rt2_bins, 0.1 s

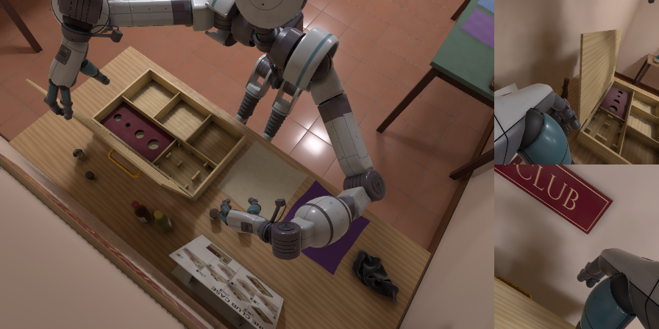R 708 -203 1420, 0 0 -100, 100 0 0, 119, tips 21 -14 152, 30 130 154, 6 130 155. L 619 286 1150, -54 -42 -73, -69 71 11, 58, tips 21 -18 153, 30 -97 155, 6 -97 154. Base. Camera 906 425 2197, -36 -18 -91, -59 80 8

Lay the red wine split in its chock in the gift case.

0 128 128 128 128 128 128 0 128 128 128 128 128 128 128 128 128 139 117 127 128 128 128 133 128 128 128 128 129 128 128 128 128 128 128 128
